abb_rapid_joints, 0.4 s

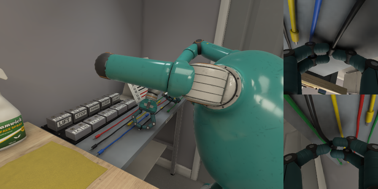R joints 117 51 -104 123 -100 91 -78, 417 -191 884, 21 -46 -86, 97 -3 26, 1, tips 0 -10 129, 12 11 131, -12 6 130. L joints 106 45 -96 119 -89 98 -47, 354 171 854, -6 50 -87, -81 -53 -25, 4, tips 0 11 129, 12 -10 130, -12 -9 130. Torso joints 440. Base. Camera -106 659 1262, 65 -69 -33, -72 -69 3
T_ROB_R: MoveAbsJ [116.6,50.7,-104.3,123.3,-100.2,91.0,-77.7], vmax, fine, tool0;
T_ROB_R: g_MoveTo 1.2;
T_ROB_R: Set_thumb [0.0,-9.7,129.4];
T_ROB_R: Set_index [11.5,11.2,131.3];
T_ROB_R: Set_middle [-11.5,6.0,129.6];
T_ROB_L: MoveAbsJ [106.0,45.3,-95.7,118.9,-89.3,98.0,-47.5], vmax, fine, tool0;
T_ROB_L: g_MoveTo 3.8;
T_ROB_L: Set_thumb [0.0,11.3,128.8];
T_ROB_L: Set_index [11.5,-10.3,129.8];
T_ROB_L: Set_middle [-11.5,-9.0,129.6];
Set_torso [439.8];
Set_base [0.0,0.0,0.0];

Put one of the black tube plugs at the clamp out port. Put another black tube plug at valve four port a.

T_ROB_R: MoveAbsJ [116.6,50.7,-104.2,123.4,-100.2,91.0,-77.6], vmax, fine, tool0;
T_ROB_R: g_MoveTo 0.0;
T_ROB_R: Set_thumb [0.0,1.4,121.3];
T_ROB_R: Set_index [11.5,-7.9,115.5];
T_ROB_R: Set_middle [-11.5,10.7,133.4];
T_ROB_L: MoveAbsJ [107.7,45.9,-94.4,119.5,-87.0,99.3,-47.5], vmax, fine, tool0;
T_ROB_L: g_MoveTo 0.0;
T_ROB_L: Set_thumb [0.0,-1.3,120.4];
T_ROB_L: Set_index [11.5,1.4,124.2];
T_ROB_L: Set_middle [-11.5,-0.3,125.6];
Set_base [-0.1,0.1,0.0];
